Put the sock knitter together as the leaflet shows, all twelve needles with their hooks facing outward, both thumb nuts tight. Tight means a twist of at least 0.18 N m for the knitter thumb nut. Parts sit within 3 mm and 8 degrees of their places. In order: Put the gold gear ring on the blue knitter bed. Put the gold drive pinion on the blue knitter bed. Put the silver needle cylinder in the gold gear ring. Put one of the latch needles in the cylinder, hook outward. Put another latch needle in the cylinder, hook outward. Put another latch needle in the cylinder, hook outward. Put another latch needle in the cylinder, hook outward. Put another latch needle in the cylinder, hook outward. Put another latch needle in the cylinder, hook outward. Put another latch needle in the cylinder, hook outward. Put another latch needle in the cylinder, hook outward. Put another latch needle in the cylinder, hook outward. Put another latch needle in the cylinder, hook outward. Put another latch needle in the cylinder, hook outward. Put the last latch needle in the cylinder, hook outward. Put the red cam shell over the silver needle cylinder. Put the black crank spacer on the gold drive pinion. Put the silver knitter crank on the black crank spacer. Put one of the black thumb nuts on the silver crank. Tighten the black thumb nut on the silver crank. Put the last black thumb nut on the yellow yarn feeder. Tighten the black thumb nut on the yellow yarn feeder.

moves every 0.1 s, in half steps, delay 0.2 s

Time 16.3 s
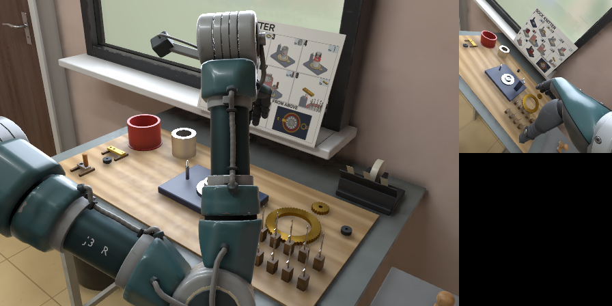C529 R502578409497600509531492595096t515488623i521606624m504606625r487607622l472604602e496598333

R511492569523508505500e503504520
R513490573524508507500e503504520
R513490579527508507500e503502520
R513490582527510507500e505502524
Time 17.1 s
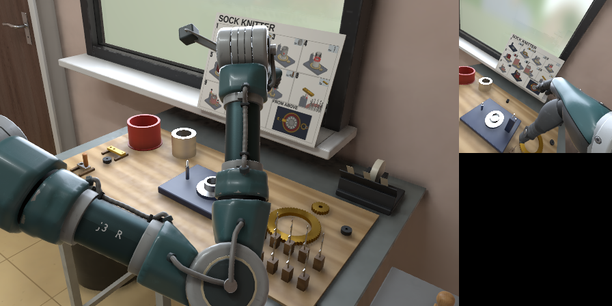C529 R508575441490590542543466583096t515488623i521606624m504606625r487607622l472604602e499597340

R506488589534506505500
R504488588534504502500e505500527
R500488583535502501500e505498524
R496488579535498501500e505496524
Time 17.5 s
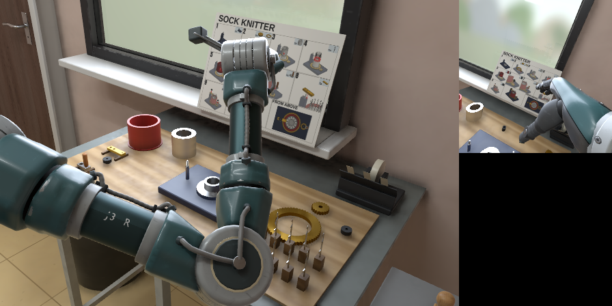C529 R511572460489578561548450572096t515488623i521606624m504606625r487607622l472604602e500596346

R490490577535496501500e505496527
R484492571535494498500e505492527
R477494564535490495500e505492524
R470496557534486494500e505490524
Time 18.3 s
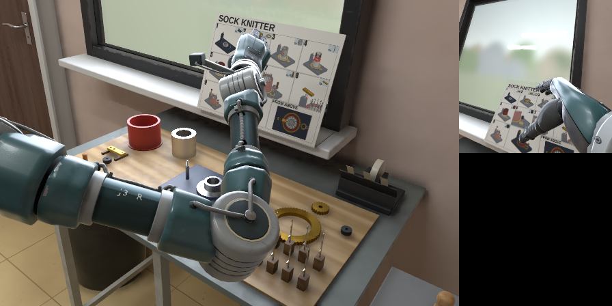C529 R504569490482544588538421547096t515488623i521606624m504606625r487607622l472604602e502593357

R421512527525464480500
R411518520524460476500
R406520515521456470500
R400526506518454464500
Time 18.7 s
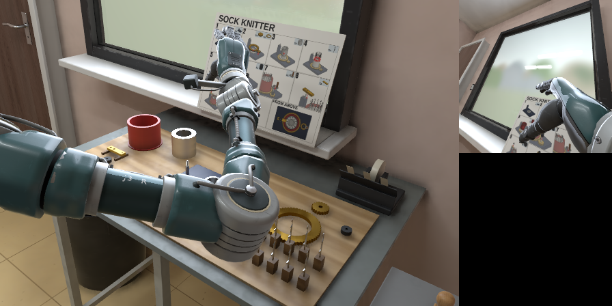C529 R490570497465531589517409538096t515488623i521606624m504606625r487607622l472604602e503590364

R400532501516454457500
R401540493515452453500e495476551
R408544486512452450500e497462552
R419548480509452447500e495456551
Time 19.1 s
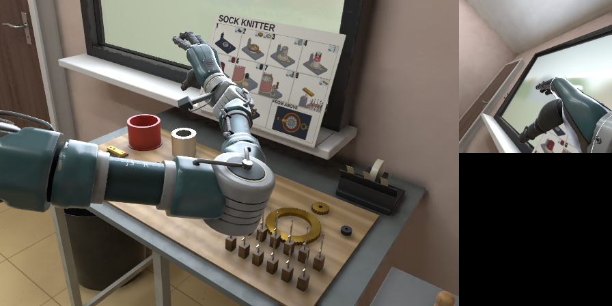C529 R469577498446532578481405526096t515488623i521606624m504606625r487607622l472604602e502587374

R436554474506452445500e492456551
R453558468502452443500e491454547
R471558464498454445500e490452545
R491556461493456446500e489450537
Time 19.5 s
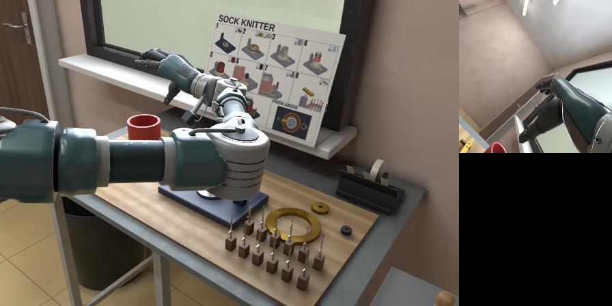C529 R454588494438550560441419507096t515488623i521606624m504606625r487607622l472604602e502579384

R508552457491460449500e489448534
R523544456488464449500e488450530
R536534457486468451500e488448527
R547528457484470454500e486452520
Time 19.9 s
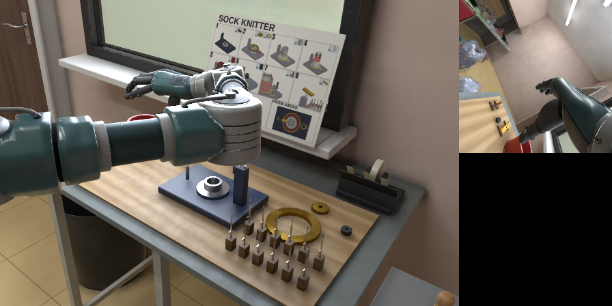C529 R454601485446574540417446488096t515488623i521606624m504606625r487607622l472604602e500569391

R554516458484474456500e486452520
R559508459481478459500e486458517
R557500461482482464500e488460513
R554496464482486466500e489466512
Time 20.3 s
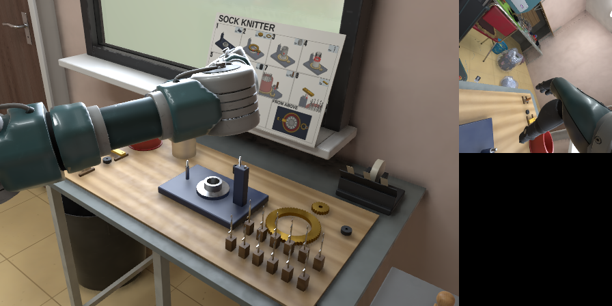C529 R465607476467592522407473475096t515488623i521606624m504606625r487607622l472604602e498558395

R552490466484490471500e490470507
R548488471485492475500e490474507
R541486475488494478500e490476507
R531486480490494482500
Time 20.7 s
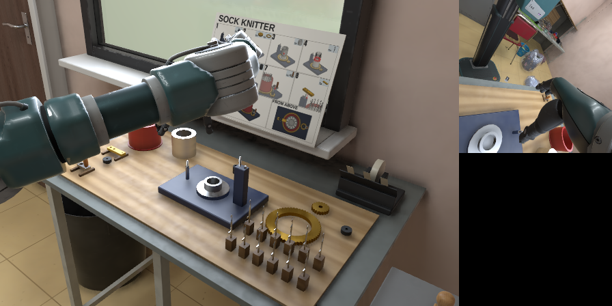C529 R478606468487599508406490468096t515488623i521606624m504606625r487607622l472604602e496550396

R522488483491496486500
R515490487494498492500
R507494493497500494500
hold
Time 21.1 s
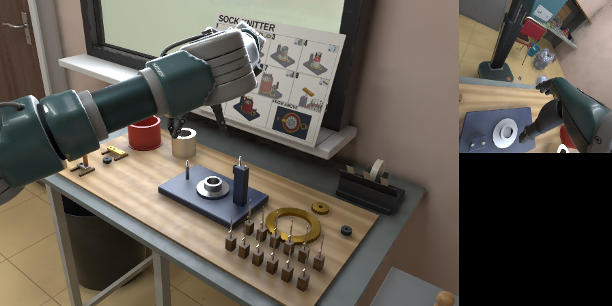C529 R485604464498600501406499465096t515488623i521606624m504606625r487607622l472604602e495546397

hold
hold
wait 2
R493498496
hold
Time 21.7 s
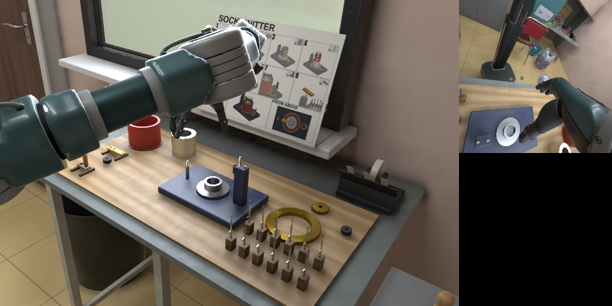C529 R486604463500600500406500465096t515488623i521606624m504606625r487607622l472604602e494546397

hold
hold
hold
B503495497
B508486491
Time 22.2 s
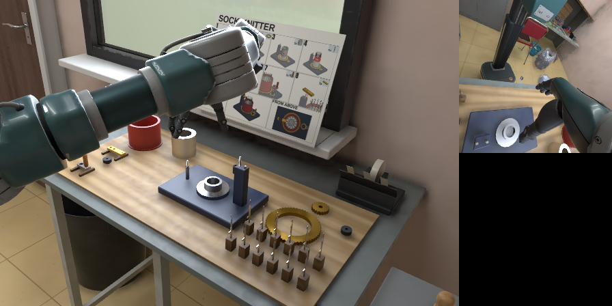C529 R486604463500600500406500465096t515488623i521606624m504606625r487607622l472604602e495545396

B513475484
B517466479
B520459475
B523455472
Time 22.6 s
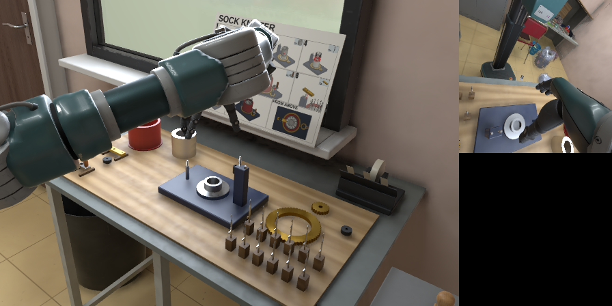C529 R496604461500600500405500468096t515488623i521606624m504606625r487607622l472604602e501546395

B524452470
B524452470
B523454471
B521458474
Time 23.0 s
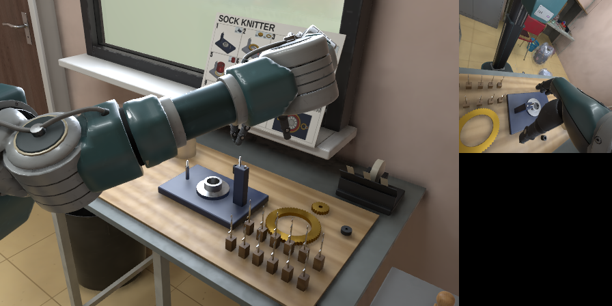C529 R525604455500600500403500476096t515488623i521606624m504606625r487607622l472604602e523546389

B518464477
B514472483
B510482488
B505492495
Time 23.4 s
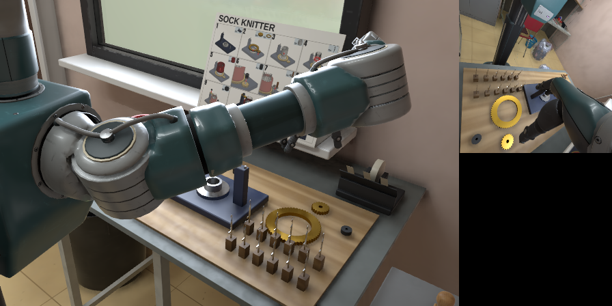C529 R550604447500600500401500483096t515488623i521606624m504606625r487607622l472604602e545545381

hold
hold
hold
hold
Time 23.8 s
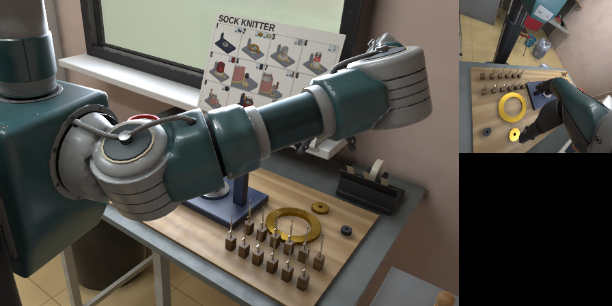C529 R555604446500600500401500485096t515488623i521606624m504606625r487607622l472604602e551545378

hold
hold
hold
hold
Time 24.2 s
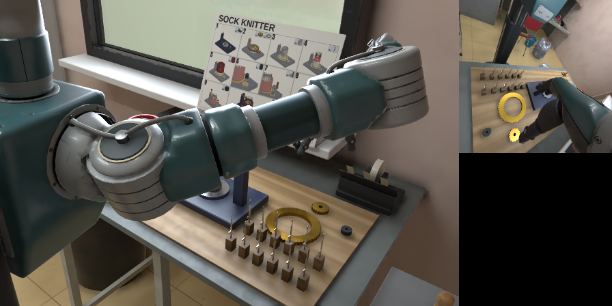C529 R555604446500600500401500485096t515488623i521606624m504606625r487607622l472604602e551546379

hold
Ri501500500r500495501
Rm501500500r500472499l501485506
Ri502500500m502500500r501440477l505454502
Rr502441452l507436478
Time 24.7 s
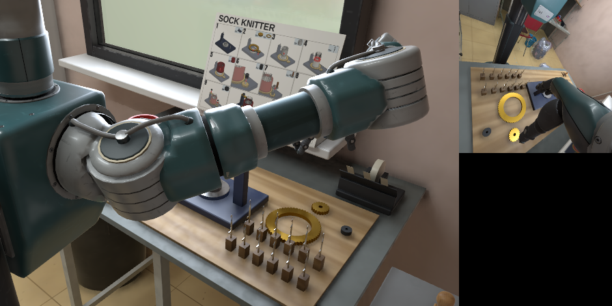C529 R555604446500600500401500485096t515488623i521606624m504606625r487607622l472604602e551546379

Rr504465447l506452454
Rr503491466l504479458
Rr500500488l501499479
Rl500502494
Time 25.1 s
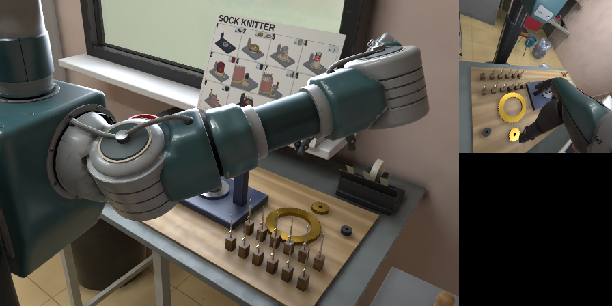C529 R555604446500600500401500485096t515488623i523606624m506606625r490543589l477547595e551546379

R497506498t500504501i501493501m500496500r500500499l500501496
R498524499t500510501i501487501m500490500r500500499
R498546499t500511501i500486501m500488500
R500566500t500512500i500488500m500488500
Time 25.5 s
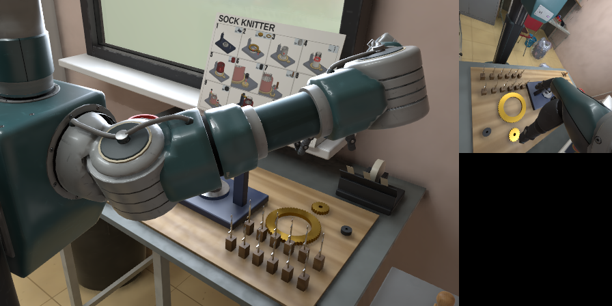C529 R555604446500600500401500485096t515488623i523605624m506606625r490540567l478539562e551546379

R499578497t500512500i500488500m500488500
R499584497t500513500i500489500m500488500
R499584497t500514500i500489500m500488500
R499584497t500512500i500495500m500488500
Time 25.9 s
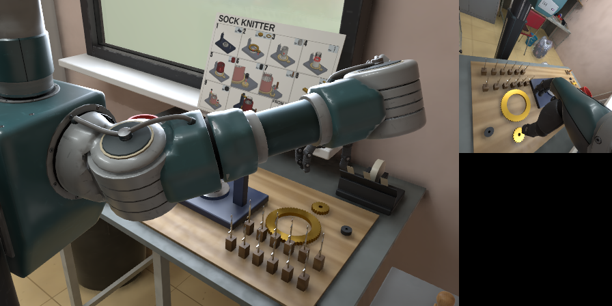C529 R555617446500600500401500485070t515503624i524587626m506591625r490540566l478539560e552551380

R499584497t500503500i500495500m500495500e501552510
R499582497t500502500i500497500m500495500e500552519
R499578497t500499500i500499500m500499500
R498568499t500510499i500495499m500494499r500500498l501500499
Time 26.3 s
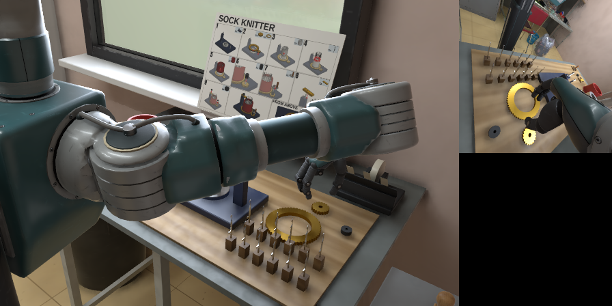C529 R556634445500600500401500485045t515517624i524577626m506577625r490540566l478539560e552560382

R497560498t500503500i500499500m501499500r499500500l501500500
R498550499t500507499i500496499m500496499r500500499
R497538498t500498500i500502500m500502500r500500501
R496518500
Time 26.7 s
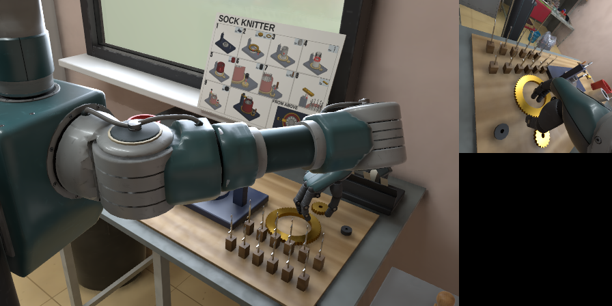C529 R556649445500600500401500485036t515522624i524573625m506573625r490540565l479539559e551568385

hold
R498500499t499497501
hold
hold
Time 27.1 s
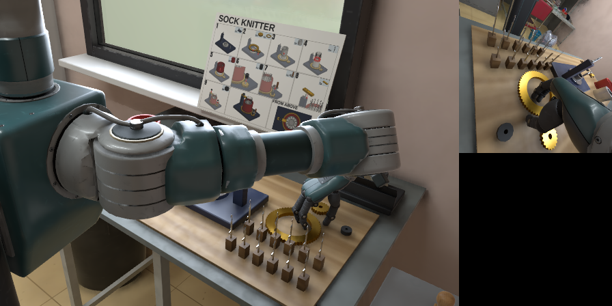C529 R556654445500600500401500485039t515521624i524574625m506574625r490540566l479539559e551571387

R497498498t500503500i500496500m500496500
Rt500505500
Ri500496500m500496500
Rt500505500i500496500m500496500
Rt500505500i500496501m500496501
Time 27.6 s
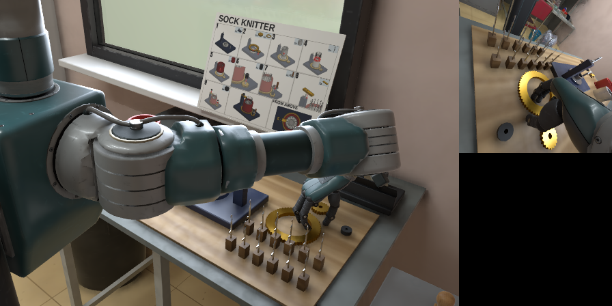C529 R556654445500600500401500485033t515523625i524571625m506571625r490540566l479539559e551571387

R496500500t500505500i500496501m500496501
Rt500505500i500495500m500496500
Rt500506500i500493500m500494500
Rt500505500i500493500m500494500
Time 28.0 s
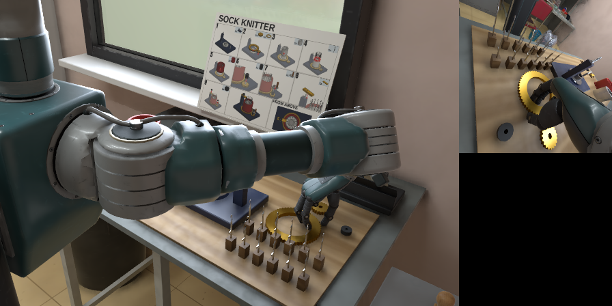C529 R556654445500600500401500485025t515527625i524567626m506567626r490540566l479539559e551571387

Rt499506500i500499500m500495500
Rt500508497i499494498m500497498
Rt501520493i498489496m500492496r500500498l500500498
Rt503531487i497483494m499487493r500500497
Rt503533486i497481493m499485493l501500497
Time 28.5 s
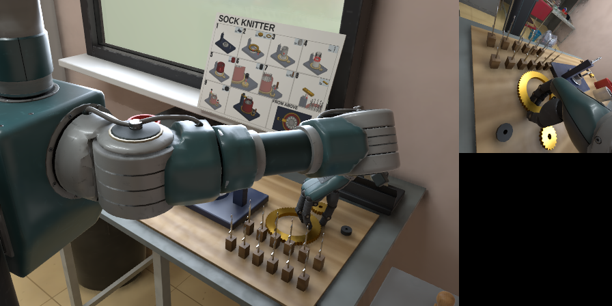C529 R556654445500600500401500485019t515530625i524564626m506563626r490540566l479539559e551571387

Rr500500497
Rr500500497l501501497
hold
Rr500500497l500500498
Rr500500497l500500498
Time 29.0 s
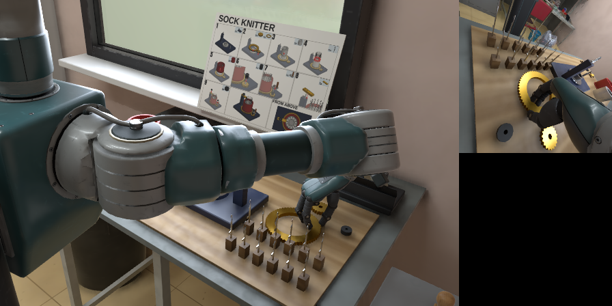C529 R556654445500600500401500485016t516531624i524563626m506562625r490540562l479539556e551571387

R497494498500500496500
R494488498501500491500
R494482498502500485500r500501498l500501498
R492474497505498482500
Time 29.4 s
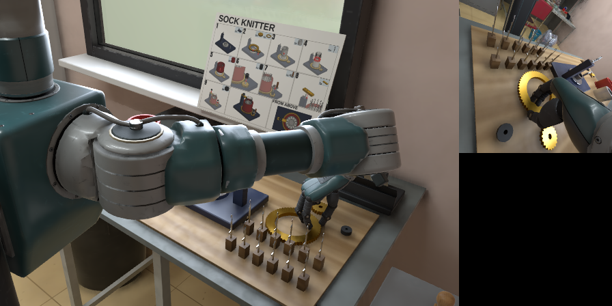C529 R556654445501600500401501485016t516531624i524563626m506562625r490540559l479540553e551570386

R490468496505498474500
R488466497506500468500r499501499l500501499e510466466
R485462498507500464500e508466465
R483460496505500463500e505466470
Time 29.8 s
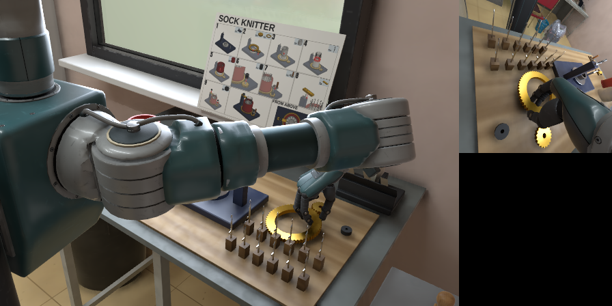C529 R555650445516599502403517484016t516531624i524563626m506562625r491541557l479541551e552564382

R481460497506500461500r500502499e502468478
R481464497506500461500e502476478
R479466496506500461500
R479466496506500461500e499480490
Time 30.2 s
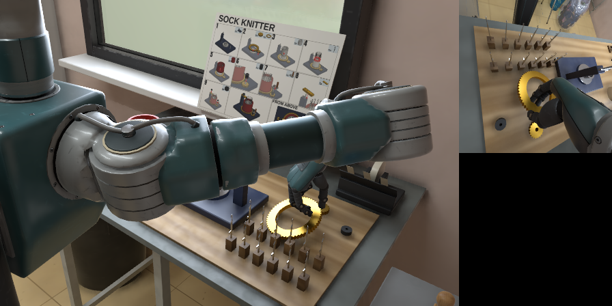C529 R553642445542591506411543486016t516531624i523563626m506562625r490542556l478542551e554557375

R479470496506500461500e498490499
R479472496506500461500e498492503
R476474497508500462500e496494510
R474476495506498461500e497498512
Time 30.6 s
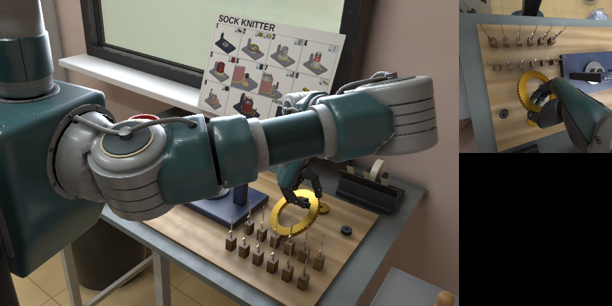C529 R551636444565575510426566488016t515531624i523563626m506562625r490543556l478542551e554553373

R472482496506500461500
R473484497506500461500
R472486496506500461500
R473488494506500461500e489508543
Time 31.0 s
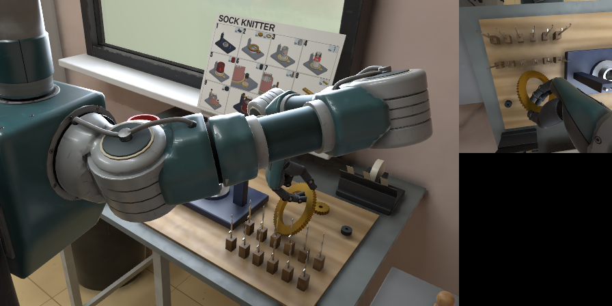C529 R547631444583554513446584492016t515532624i523563626m506562625r490543556l478542551e553552376

R471488493507500464500e490518541
R473484494505500465500
R473474494504500467500
R473466494505500470500t503529487m500482491
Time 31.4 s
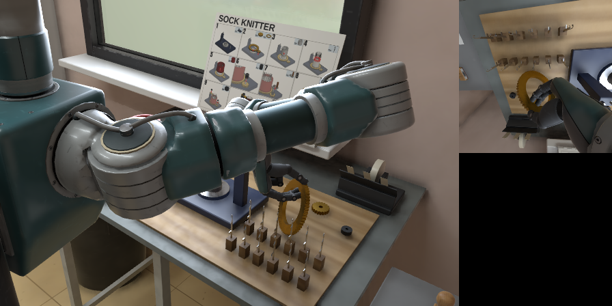C529 R542628443594530515470595495016t515532624i524563626m506563626r490543556l478542551e550553385

R476466497504500474500
R481470497504500479500
R486476496502500482500
R488482497500500488500
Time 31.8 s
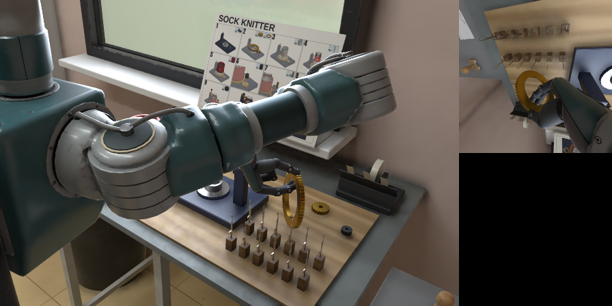C529 R538621442598511516490599498015t514533624i524563626m508564626r490543556l478542551e546552393

hold
R496496500501500498500
Rt505529488
hold
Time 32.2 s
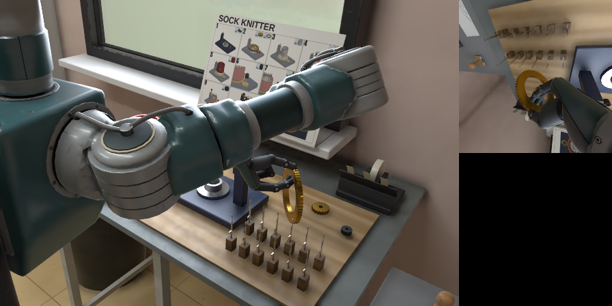C529 R536618442599504516496600499015t514533624i524563626m508564626r490543556l478542551e544551397

R497494498
R494478498
R491460499
R478444498
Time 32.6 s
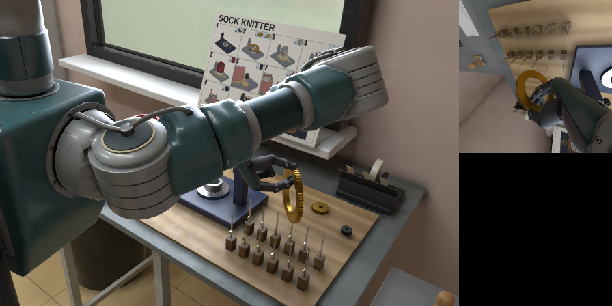C529 R536618442599504516496600499015t515533624i524563626m508564626r490543556l478542551e544551397

R463432495501496498500e485462502
R442422498499494497500t505529488m497481490e478450512
R426414500498492499500e457424522
R416416501500492500500e438402527
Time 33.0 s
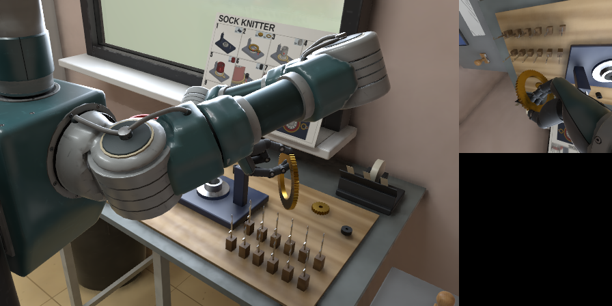C529 R531607442598503518497600500016t515533624i524563626m508564626r490543556l478542551e544545396

R411424502501492498500e424398530
R404460510501492498500e416428546
R398496522500490500500m499483492e409458565
R398526537500490500500e409494579
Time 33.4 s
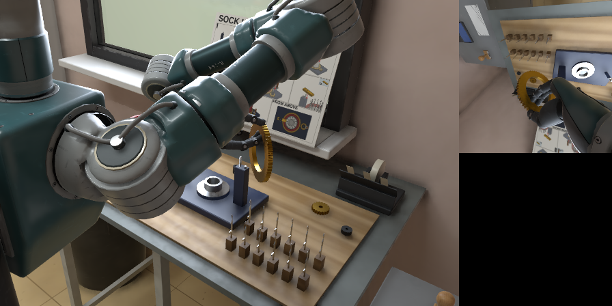C529 R514591442597503524497600499016t516532624i523563626m506563625r490543556l478542551e532528402

R403538545500488500500e415518581
R408548551500488500500e423536576
R413548554500488500500e425540569
R418546557500490500500e440558561
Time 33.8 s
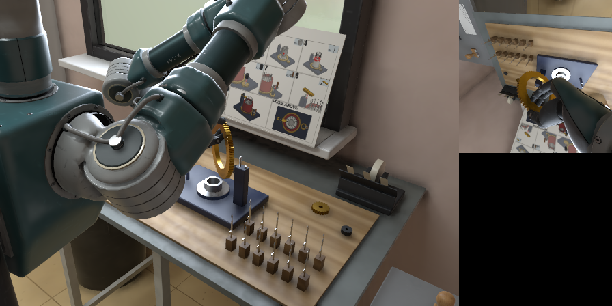C529 R494597451595503531497600499016t516532624i523563626m504563625r490543556l478542551e513524417

R428546556500490500500e463586555
R450552541e489602543
R473556523502494501500t503529488m501483492e502602530
R488552507e513590518
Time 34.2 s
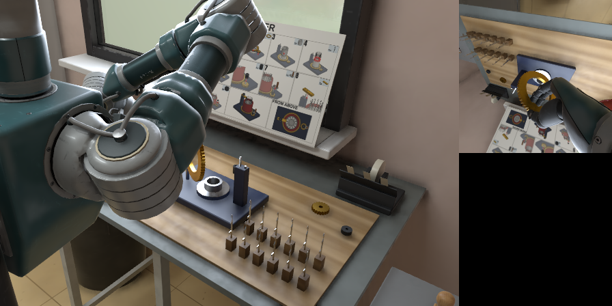C529 R479607463593504538497600498016t516532624i523563626m504563625r490543556l478542551e501537430

R497542498501498498500e511568509
R498524496e507542504
Re504516500
R498498499
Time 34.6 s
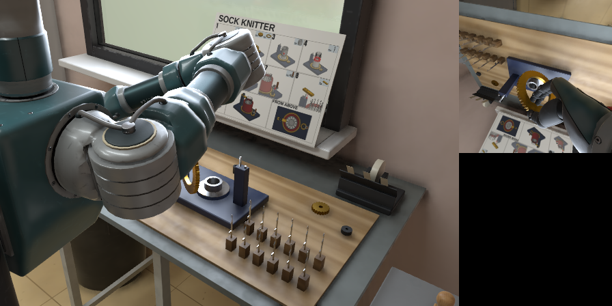C529 R476618465592503539497600499016t516532624i524563626m507563625r490543556l478542551e502555435

hold
hold
hold
hold
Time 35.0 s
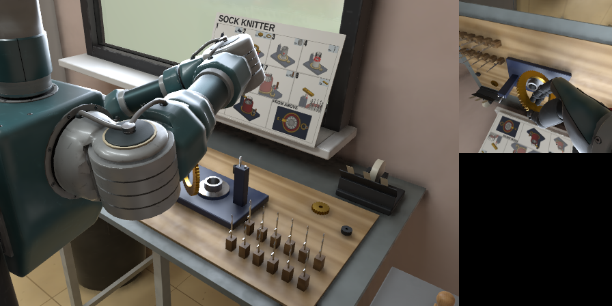C529 R476618465592503539497600499016t516532624i524563626m507563625r490543556l478542551e502557435

R501496498
hold
hold
hold
R497506501503500507500t502529488
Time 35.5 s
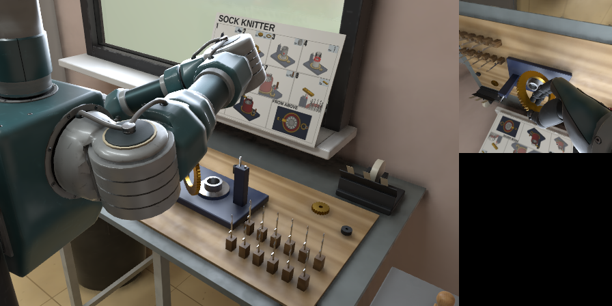C529 R477618465592503539497600499016t516532624i524563626m507563625r490543556l478542551e502557435

R498514503505500515500
R506516506503500518500
R513512506496500517500
R521506508492500521500
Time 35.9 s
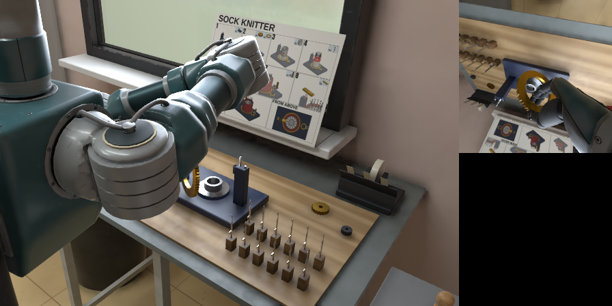C529 R477620465592509539490600501016t516532624i524563626m507563625r490543556l478542551e504558434

R525504509488500526500
R531504511487500532500
R535506513486500534500
R535508515485500535500
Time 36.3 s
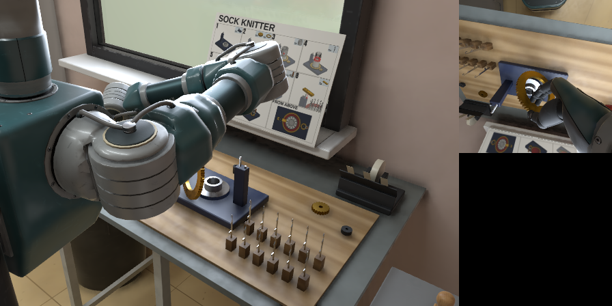C529 R482622467589525538475597495016t515531624i523562626m507562625r490543556l478542551e513558430

R534510514484500537500
R532512513484500537500
R530514512484500537500t503532486i498485494
R529518511485498535500
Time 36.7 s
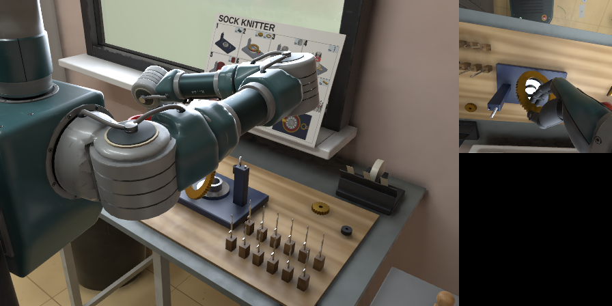C529 R489625470579551533451586485016t515530625i523561625m507561625r490543556l478542551e526560421

R529520511485498535500e534524465
R526522512485500538500e528526471
R524526511484500537500e523528475
R522528510484500537500
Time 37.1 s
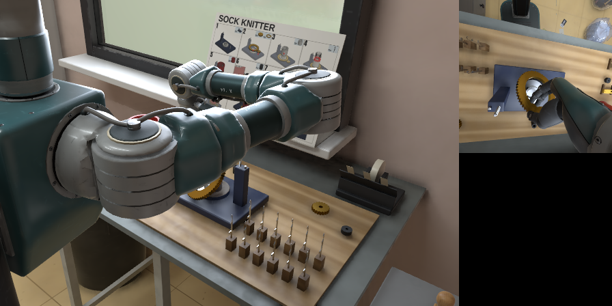C529 R496629473564572527432569476016t515530625i524561625m507561625r490543556l478542551e535564412

R520526510485500535500
R520526510486500534500
R519528507487500532500
R516526505489500529500
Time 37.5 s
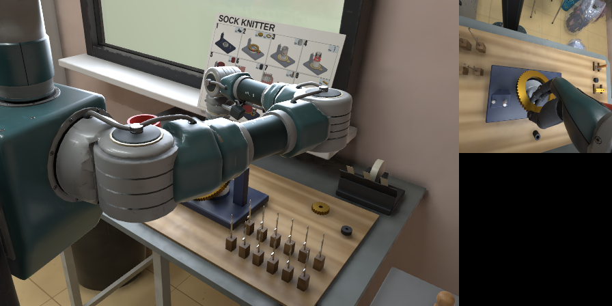C529 R501635475543589518416546470016t515530624i524561625m507561625r490543556l478542551e539571408

R511522505489500524500
R508518505490498520500
R507514504492498516500
R507512504496500514500
